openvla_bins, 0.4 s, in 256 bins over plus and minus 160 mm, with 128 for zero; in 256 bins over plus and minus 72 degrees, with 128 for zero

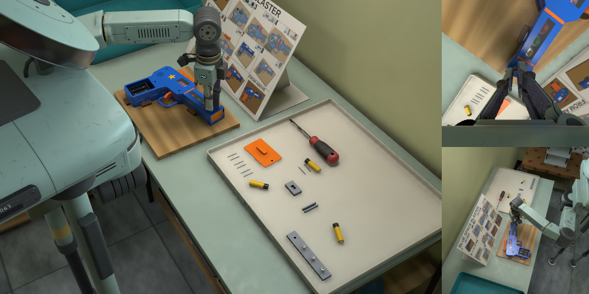R -28 -121 1421, 2 71 71, 34 -67 66, 8. Base. Camera 1004, -3 -71 -71

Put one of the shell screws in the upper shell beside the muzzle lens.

128 130 129 128 128 128 1 128 128 128
